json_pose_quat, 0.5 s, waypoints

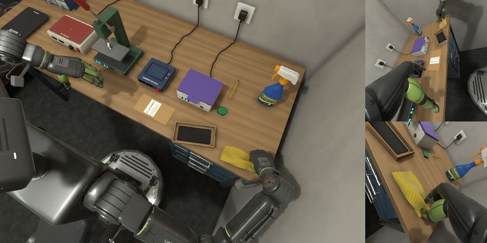R 384 -569 797, 7 -12 -99, 87 50 0, 5, tips 15 33 124, 15 64 125, 7 43 72, -10 41 65, -21 39 58. L 302 127 970, 1 -1 -100, -57 82 -2, 96, tips 15 12 123, 21 -106 124, 4 -106 125, -13 -107 122, -28 -104 102. Camera 143 -374 1545, 33 18 -93, 48 -88 0
{"right": {"position": [0.384, -0.569, 0.797], "rotation": [0.060, 0.500, 0.863, -0.035], "gripper": 0.005, "thumb": [0.015, 0.033, 0.124], "index": [0.015, 0.064, 0.125], "middle": [0.007, 0.043, 0.072], "ring": [-0.010, 0.041, 0.065], "little": [-0.021, 0.039, 0.058]}, "left": {"position": [0.302, 0.127, 0.970], "rotation": [0.005, -0.300, 0.954, -0.007], "gripper": 0.096, "thumb": [0.015, 0.012, 0.123], "index": [0.021, -0.106, 0.124], "middle": [0.004, -0.106, 0.125], "ring": [-0.013, -0.107, 0.122], "little": [-0.028, -0.104, 0.102]}}

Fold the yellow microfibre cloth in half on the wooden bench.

{"right": {"position": [0.381, -0.554, 0.828], "rotation": [0.044, 0.544, 0.837, -0.025], "gripper": 0.027, "thumb": [0.015, 0.017, 0.124], "index": [0.015, 0.077, 0.125], "middle": [0.006, 0.043, 0.074], "little": [-0.021, 0.039, 0.059]}, "left": {"rotation": [0.006, -0.300, 0.954, -0.007]}}
